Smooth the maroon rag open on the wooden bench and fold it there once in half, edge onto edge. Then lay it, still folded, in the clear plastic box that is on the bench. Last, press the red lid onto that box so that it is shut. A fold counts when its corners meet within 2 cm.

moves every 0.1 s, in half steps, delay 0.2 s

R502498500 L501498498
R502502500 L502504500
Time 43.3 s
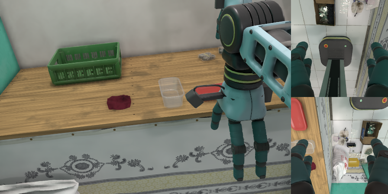C532 R555565417500600500506500400112t519434631i519566631m481566631r481434631e617524459 L535586341500600500494500600112t519566631i519434631m481434631r481566631e556542268

R502514500e498516500 L502514500e500516502
R503530497e498532500 L502532500e500532502
R503548497e500548500 L501548498e500548500
R501564498e500560500 L501564498e500560500
R502572500e500564502 L501570498e500566500
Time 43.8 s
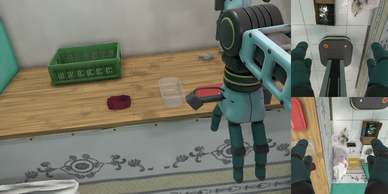C532 R555568417500600500506500400112t519434631i519566631m481566631r481434631e617528459 L535589341500600500494500600112t519566631i519434631m481434631r481566631e556545268

R502564500e500562502 L503566497e500564500
R502558500e500560500 L504560499e500560500
R503556497e498560500 L502558500e500560500
R503556497e498560500 L502556500e500558502
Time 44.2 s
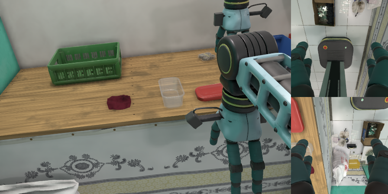C532 R554578417500600500506500400112t519434631i519566631m481566631r481434631e617537459 L535599341500600500494500600112t519566631i519434631m481434631r481566631e556555268

R501556498e498558500 L501556498e500558502
R502556500e498558500 L501554498e500558500
R502554500e500556500 L501554498e500556500
R502550500e500556500 L501548498e500554502
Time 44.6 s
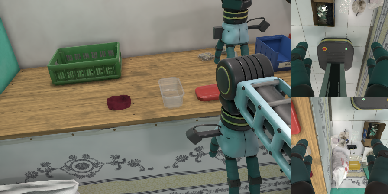C532 R555587417500600500506500400112t519434631i519566631m481566631r481434631e617546459 L535608341500600500494500600112t519566631i519434631m481434631r481566631e556564268

R501538498e498548499 L502538500e500546502
hold
hold
R504502499
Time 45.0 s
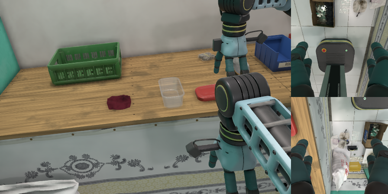C532 R554594417500600500506500400112t519434631i519566631m481566631r481434631e617554459 L535615341500600500494500600112t519566631i519434631m481434631r481566631e556571268

hold
hold
hold
R491502504t500502500i500498500m500498500r500502500 L501500498
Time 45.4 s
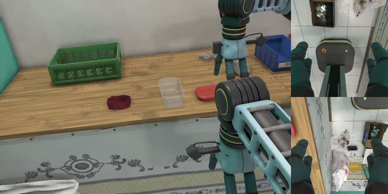C532 R555595417500600500506500400112t519434631i519566631m481566631r481434631e617554459 L535616341500600500494500600112t519566631i519434631m481434631r481566631e556571268

R484504510t500512500i500488500m500488500r500512500
R484504510
Rt500511500i500489500m500489500r500511500
Rt500511499i500490499m500490499r500510499
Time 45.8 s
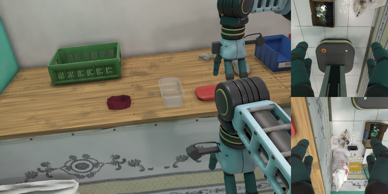C532 R553595418500600500506500400102t519442632i519559632m481559632r481441632e616555459 L535616341500600500494500600112t519566631i519434631m481434631r481566631e556572268

Rt500511500i500489500m500489500r500511500
Rt500511500i500489500m500489500r500511500
Rt500512500i500488500m500488500r500512500
Rt500512500i500489500m500489500r500511500
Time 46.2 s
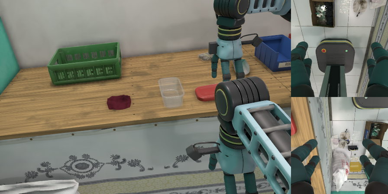C532 R552596419500600500506500400075t519455631i519547631m481547631r481453631e616555459 L535616341500600500494500600112t519566631i519434631m481434631r481566631e556572268

Rt500512500i500489500m500489500r500511500
Rt500512500i500488500m500488500r500512500
R503496497t500505500i500488500m500488500r500512500
Rt500505500i500494500m500494500r500506500
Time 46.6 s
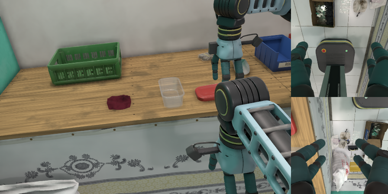C532 R552596419500600500506500400048t519470631i519534631m481534631r481466631e616555459 L535616341500600500494500600112t519566631i519434631m481434631r481566631e556572268

Ri500495500m500495500r500505500
Rt500507499i500492498m500492498r500508498
Rt500501499i500498499m500498499r500502499
Rt500499500i500499500m500499500r500501500
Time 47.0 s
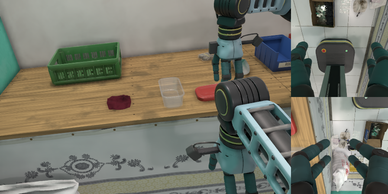C532 R552595419500600500506500400033t519476631i519525632m481525632r481475632e616555459 L535616341500600500494500600112t519566631i519434631m481434631r481566631e556572268

hold
R500498500500502500500
R490498502497510503500
R474498511492526508500e497514505
R452498521483548515500e496528509
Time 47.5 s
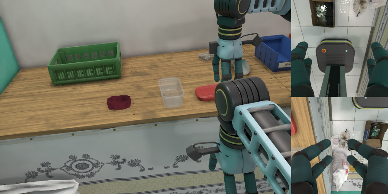C532 R552595419500600500506500400030t519477631i519523631m481523631r481477631e616555459 L535616341500600500494500600112t519566631i519434631m481434631r481566631e556572268

R427498535476574521500e491542513
R401500550467598523500e483556515
R379506568458622523500e472564513
R360514583450640521500e468572512
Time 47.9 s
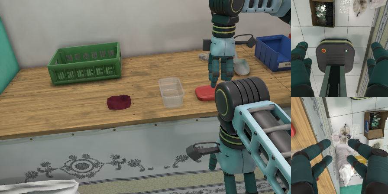C532 R544595422492599492480490402030t519477631i519523631m481523631r481477631e615560460 L535616341500600500494500600112t519566631i519434631m481434631r481566631e556571268

R346528600442656517500e454574508
R337546612435668511500
R333564620431676505500e433576495 Le502500501
R333580620430678501500e422572487
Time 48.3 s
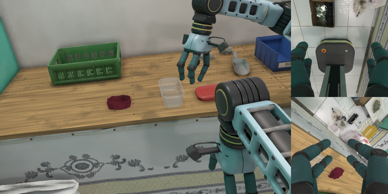C532 R523598435472594479424465445030t519476631i519523631m481523631r481477631e608572462 L535616341500600500494500600112t519566631i519434631m481434631r481566631e556572268

R335592615432678499500e412562477
R344598606436672500500e410548470
R353594596443666502500e401536461
R365580586450656507500e402522455
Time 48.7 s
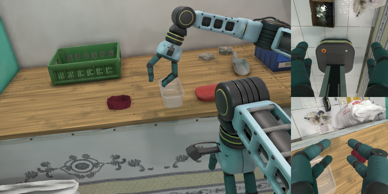C532 R497610453453586481416463541030t519476631i519523631m481523631r481477631e595582459 L535616341500600500494500600112t519566631i519434631m481434631r481566631e556572268

R378560579460646512500e407508450
R391536574468632519500e412496446
R406510568475618525500e418488447
R418488560483602531500t500501500e429480450
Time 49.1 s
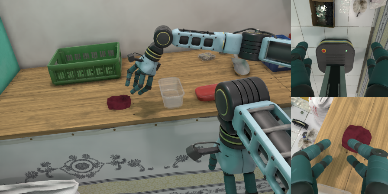C532 R476623467444583500475484596030t519476631i519523631m481523631r481477631e580585451 L535616341500600500494500600112t519566631i519434631m481434631r481566631e556572268

R433470552490586532500e440480451
R447462545493570531500e454478458
R461460535497552528500
R473466525499536521500
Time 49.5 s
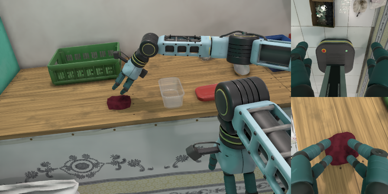C532 R463622477440576523529494596029t519477631i519523631m481523631r481477631e570582444 L535616341500600500494500600112t519566631i519434631m481434631r481566631e556572268

R485476514500522515500
R493484506
hold
hold
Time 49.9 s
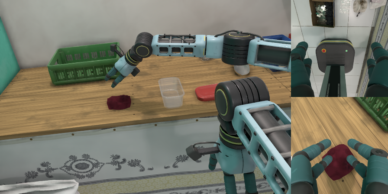C532 R459618481437570534547500588029t519477631i519523631m481523631r481477631e567580441 L535616341500600500494500600112t519566631i519434631m481434631r481566631e556572268

hold
R503502497
R503524497
R503550495500500498500
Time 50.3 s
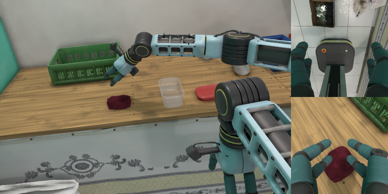C532 R458617481437570535549500587029t519477631i519523631m481523631r481477631e567580441 L535616341500600500494500600112t519566631i519434631m481434631r481566631e556572268

R502572493499498496500
R502582493
R505582495499500496500
R505578495499500496500
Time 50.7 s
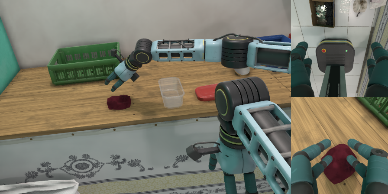C532 R458626481438571534548500588029t519477631i519523631m481523631r481477631e566584440 L535616341500600500494500600112t519566631i519434631m481434631r481566631e556572268

R505566495
R505552495
R505532497
hold
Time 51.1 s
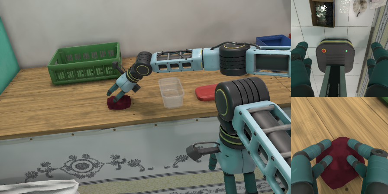C532 R458638480439572534548500588029t519477631i519523631m481523631r481477631e564588437 L535616341500600500494500600112t519566631i519434631m481434631r481566631e556572268

hold
Rr500499500
hold
hold
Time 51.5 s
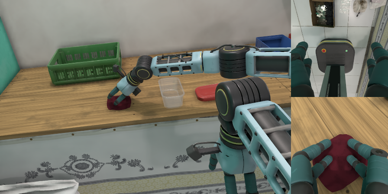C532 R459639480439572534548500588029t519477631i519523631m481523631r481477631e564589436 L535616341500600500494500600112t519566631i519434631m481434631r481566631e556572268

R522504490497500495500m500501500
R543504481494500491500
R561504472493500487500
R571504469492500486500e562486563
R574506467492500484500e557482553
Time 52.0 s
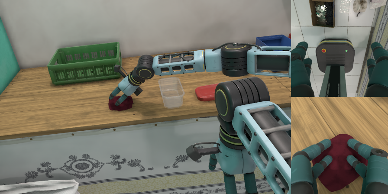C532 R463639478441574532548500588029t519477631i519523631m481523631r481477631e569589442 L535616341500600500494500600112t519566631i519434631m481434631r481566631e556572268

R574506467492500484500
R574506467492500484500
R571504469492498484500
R554490478493490481500
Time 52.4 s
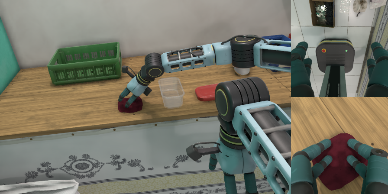C532 R473639473446579529548500588029t519477631i519523631m481523631r481477631e578586450 L535616341500600500494500600112t519566631i519434631m481434631r481566631e556572268

R533474485495478479500t500496500i500504500m500505500r500495501
R515466494496464476500r500494501
R505464497495452474500t500494500i500506500m500505500r500494500
R500468498495444472500t500495500i500505500m500504500r500496500
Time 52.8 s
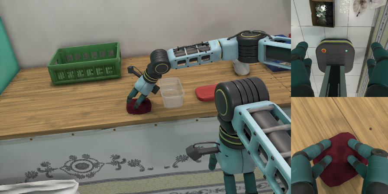C532 R480638471453585523540498591034t519474631i519525631m481526631r481474632e582584453 L535616341500600500494500600112t519566631i519434631m481434631r481566631e556572268

R497474495493438473500t500495500i500506500m500505500r500496500
R494478491492436477500t500491500i500510500m500510500r500491500
R495484487493438479500t500492500
R495490487495454487500
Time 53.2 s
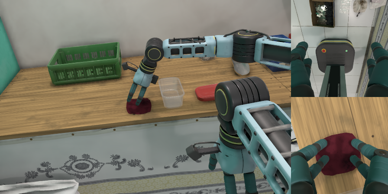C532 R479634470461592507511497599048t519468631i519532631m481532631r481468632e576583449 L535616341500600500494500600112t519566631i519434631m481434631r481566631e556572268

R499494490496472493500
hold
hold
hold
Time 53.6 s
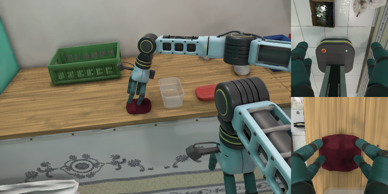C532 R478633469466594497491500600059t519462631i519538631m481538631r481462631e569582443 L535616341500600500494500600112t519566631i519434631m481434631r481566631e556572268

hold
R500520500502504500500
R498542500500508500500
R498552500
R500544500
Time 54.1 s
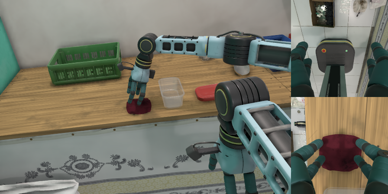C532 R478634469466594497491500600059t519462631i519538631m481538631r481462631e569583443 L535616341500600500494500600112t519566631i519434631m481434631r481566631e556572268

R502528500
hold
hold
hold
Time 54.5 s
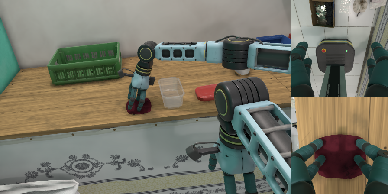C532 R478641469466594497493501600059t519462631i519538631m481538631r481462631e568585442 L535616341500600500494500600112t519566631i519434631m481434631r481566631e556572268

hold
Rt500496500i500504500m500504501r500495500
Rt500494500i500506500m500507500r500492499
R501504498500500502500t500493500i500507500m500510500r500489499
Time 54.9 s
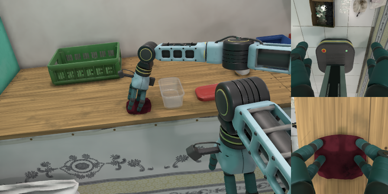C532 R478641469466594497493501600061t519461631i519538631m481538631r481462631e567585441 L535616341500600500494500600112t519566631i519434631m481434631r481566631e556572268

R502504500m500511500
R504504499i500504500m500511500r500497500
Rm500510500
R504504499499500502500r500501501
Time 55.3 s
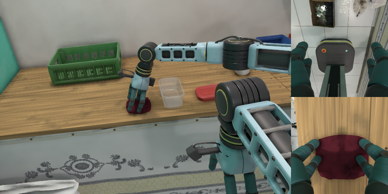C532 R478641469465594498494500600074t519455631i519545631m481544631r481453630e568585442 L535616340500600500494500600112t519566631i519434631m481434631r481566631e556572268

R504502501
R504490501
R504478501500500500500t500501500i500498500m500498500r500503500
R504472501t500505500i500493500m500492501r500509500
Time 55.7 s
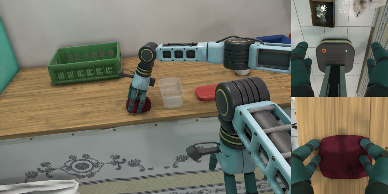C532 R478641469465594497494500600075t519455631i519546631m481550631r481453631e569585443 L535616341500600500494500600112t519566631i519434631m481434631r481566631e556572268

R504468499501500498500t500512499i500482499m500480500r500519499
R508474498t500522497i500468495m500466496r500532495
R508478500501500496500t500505500i500495500m500495500r500504500
R511480503t500504501i500497501m500495500r500502501
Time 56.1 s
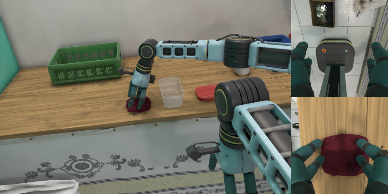C532 R478637469465594498494500600047t519467630i519530631m481533631r481470630e569584443 L535616341500600500494500600112t519566631i519434631m481434631r481566631e556572268

R511482503t500503500i500497500m500495499r500503500
R511488501500500498500t500511498i500485496m500483496r500516496
Rt500503500i500496499m500495499r500504499
Rt500499501i500505501m500504501r500495501
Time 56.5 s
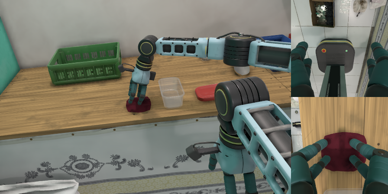C532 R479635470467594498494500600031t519474630i519522630m481523630r481478630e570583444 L535616341500600500494500600112t519566631i519434631m481434631r481566631e556572268

Ri500509502
R501496498
Rr500497501
hold
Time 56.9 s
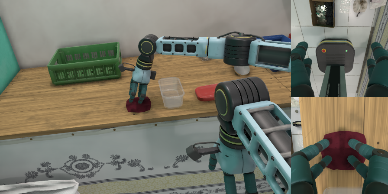C532 R480634470467595498494500600036t519474631i519526631m481526631r481474631e570583444 L535616341500600500494500600112t519566631i519434631m481434631r481566631e556572268

hold
R503512514501500506500
R503528528501500510500
R503538528501502510500
R503538520t500505500i500496500m500496500r500505500
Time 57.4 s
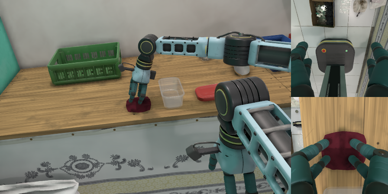C532 R480635471466594498494500600037t519474631i519527631m481526631r481473631e570583444 L535616341500600500494500600112t519566631i519434631m481434631r481566631e556572268

R502524510
R501512506500500502500i500496500m500496500r500505500
R501502506t500505500i500496500m500496500r500505500
R502502508i500496500m500496500
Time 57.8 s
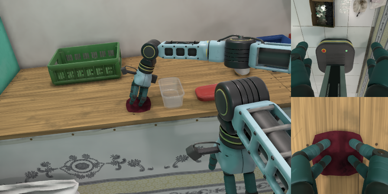C532 R479640474463593498494500600030t519478631i519524631m481523631r481476631e570585444 L535616341500600500494500600112t519566631i519434631m481434631r481566631e556572268

R501502510t500504500i500496500m500496500r500505500
R501502510t500504500i500496500m500496500r500506500
R501502510t500504500i500496500m500496500
R502502508t500504500i500496500m500496500r500506499
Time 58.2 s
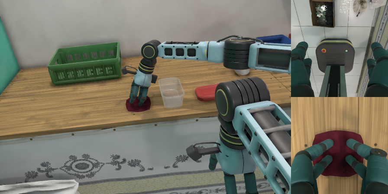C532 R479640475463593497494501600021t519482631i519520631m481519631r481478631e568585442 L535616341500600500494500600112t519566631i519434631m481434631r481566631e556572268

R502502510t500504500i500496500m500496500r500506499
R502502510t500504500i500496500m500496500r500506499
R502500510t500504500i500496500m500496500r500505500
R502500508t500505500i500496500m500496500r500505500
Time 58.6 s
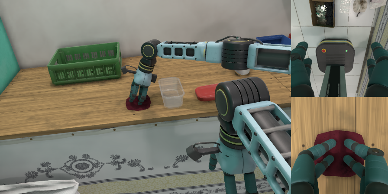C532 R479640477463593497494501600011t519487631i519515631m481514631r481481631e566585440 L535616341500600500494500600112t519566631i519434631m481434631r481566631e556572268

R504500507t500505500i500496500m500496500r500505500
R503500505t500505500i500496500m500496500r500505500
Rt500505500i500501500m500496500r500505500
Rt500505500m500496500r500505500
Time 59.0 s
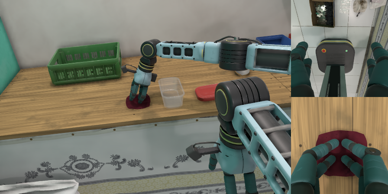C532 R479640478463593497494500600001t519493631i519511631m481510631r481485631e564584438 L535616341500600500494500600112t519566631i519434631m481434631r481566631e556572268

Rt500505500m500496500r500505500
Rm500496500r500506500
Rm500496501r500506500
Rm500496501r500506500
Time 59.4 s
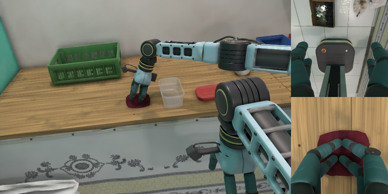C532 R479640478463593498494500600000t519498631i519513631m481505631r481489631e563584437 L535616341500600500494500600112t519566631i519434631m481434631r481566631e556572268

Rm500495500r500507500
Ri500499500m500496499r500508499
Rr500509499
Rt500508496i500488496m500485493r500515493
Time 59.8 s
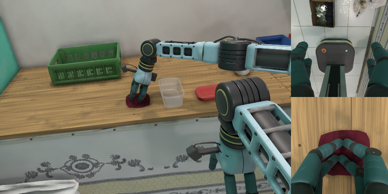C532 R479640478463593498494500600000t519499631i519513631m481504633r481491633e563583437 L535616340500600500494500600112t519566631i519434631m481434631r481566631e556572268

Rt500517490i500474487m500472482r500528482
Rt500524483i500463475m500461469r500539469
Rt500525481i500462472m500460465r500541466
Rr500540467
Rt500524482m500461466r500540467
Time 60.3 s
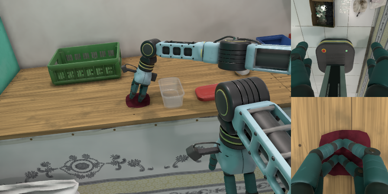C532 R479640478463593498494500600000t519502630i519511631m481502632r481493632e563583437 L535616341500600500494500600112t519566631i519434631m481434631r481566631e556572268

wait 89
R505502488
R508502473
R512502460e562512563
R516502450e560506555
R517502446e550500543
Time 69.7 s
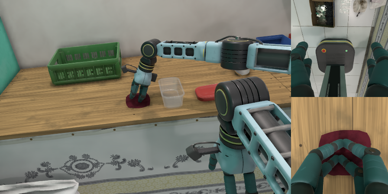C532 R480640476463593498494499600000t519502630i519511631m481503632r481494632e569585443 L535616341500600500494500600112t519566631i519434631m481434631r481566631e556572268

R518502448
R515490461498498499500
R511480477t500523483i500463473m500461467r500539468
R506474490499496496500t500515489i500470481m500470477r500531478
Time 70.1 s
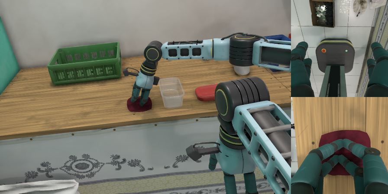C532 R482640469463593499494499600000t519502630i519511631m481502632r481493632e576585449 L535616341500600500494500600112t519566631i519434631m481434631r481566631e556572268

R501474498499496494500t500501497i500484494m500489492r500514492
R499478504500494492500t500485501i500502500m500510499r500494499
R498482509500496492500t500490501i500500501m500507499r500497499
R499488513502496493500t500482501i500513501m500518500r500485500
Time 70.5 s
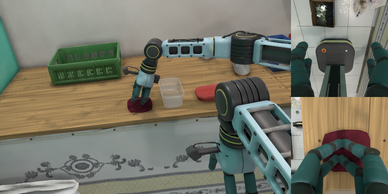C532 R482637468465594497492500600000t519496630i519509630m481505631r481492631e575583448 L535616341500600500494500600112t519566631i519434631m481434631r481566631e556572268

R499490511502496493500t500479500i500520500m500522500r500480500
R500492508501496496500t500483500i500517500m500518500
R501494504t500491500m500510500
hold
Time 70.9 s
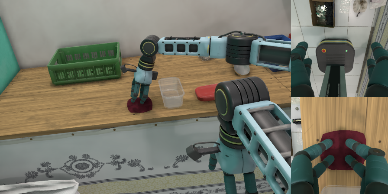C532 R481635470469595497490500599035t519473631i519525631m481525631r481475631e571582445 L535616341500600500494500600112t519566631i519434631m481434631r481566631e556572268

hold
hold
hold
R500514506499500504500
R498528515498500507500
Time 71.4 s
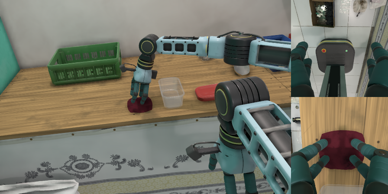C532 R481635471469595496489500599042t519471631i519529631m481529631r481471631e570582444 L535616341500600500494500600112t519566631i519434631m481434631r481566631e556572268

R498536515
R500534508
hold
Ri500499500m500499500r500501500
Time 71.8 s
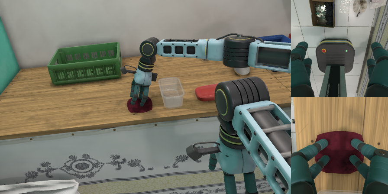C532 R481640473467594495489501599042t519471631i519529631m481529631r481471631e568584442 L535616341500600500494500600112t519566631i519434631m481434631r481566631e556572268

R502504501t500505499i500492498m500492498r500508498
R503504503t500511497i500482495m500482495r500518495
R501504504t500520494i500471489m500470489r500529489
R501502504t500520493i500471487m500469487r500529487
